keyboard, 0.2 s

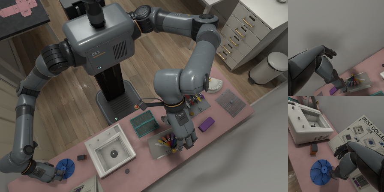R -420 929 -32, 0 100 0, 86 0 -51, 51, tips 17 13 124, 27 80 125, 6 81 125, -13 40 67. L 120 582 102, 0 100 0, -54 0 84, 96, tips 17 13 122, 29 -106 123, 6 -107 125, -18 -107 121. Base. Camera 1043, 3 92 38, 100 -3 0

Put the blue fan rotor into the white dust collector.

R> a1 f19 w1 x6 thumb 0 1 0 index 0 -1 0 middle 0 -1 0
